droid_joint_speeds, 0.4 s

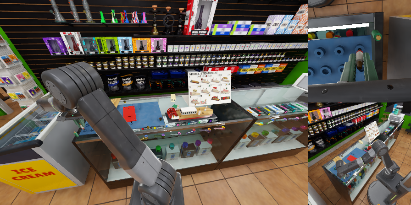R joints -68 42 67 0 71 55, 337 509 67, 0 -1 -100, -22 98 -1, 13. Torso joints 480. Head 4 36. Camera -82 9 579, 81 5 -59, 7 -100 0

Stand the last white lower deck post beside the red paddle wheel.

[0.00, -0.02, -0.01, 0.00, 0.02, 0.00, 0.94, 0.000, 0.00, 0.00]
